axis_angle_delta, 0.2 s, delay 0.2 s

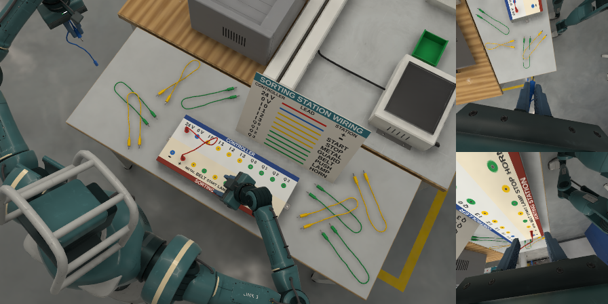R 351 -181 182, 6 61 -79, -99 10 0, 50. L 482 374 478, -2 -6 -100, -89 46 -1, 10. Base. Camera 111 -325 1511, 25 13 -96, 49 -87 1

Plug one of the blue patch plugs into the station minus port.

right position: 0.0 -0.1 0.3; rotation: 0.94 -0.11 0.32 1.6
left position: -0.5 0.2 2.8; rotation: 0.39 -0.18 -0.90 6.9; gripper: 0.0
base: 0.0 0.0 0.0
